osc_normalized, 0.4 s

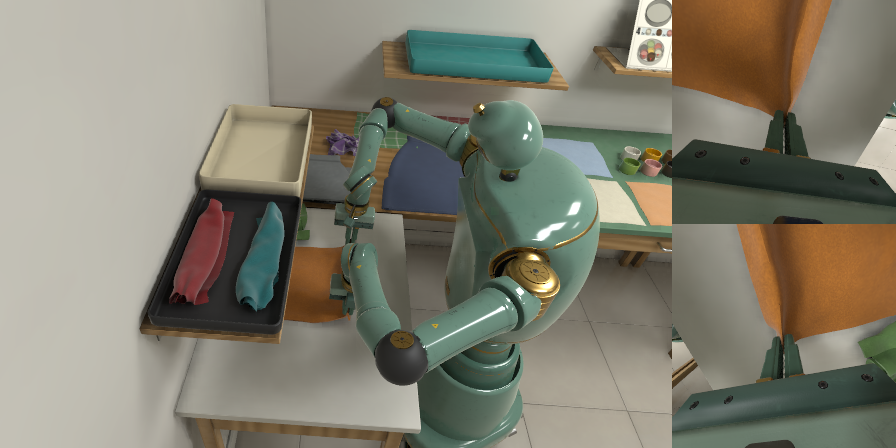R 437 -124 60, 5 9 -99, 100 -1 5, 4. L 436 124 60, 6 -9 -99, -100 -1 -6, 5. Base. Camera 484 854 1028, 0 -74 -68, -100 -5 5

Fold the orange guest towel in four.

[-0.002, 0.015, 0.171, 0.000, 0.000, 0.000, 0.92, 0.002, -0.006, 0.168, 0.000, 0.000, 0.000, 0.92, 0.000, 0.000, 0.000]
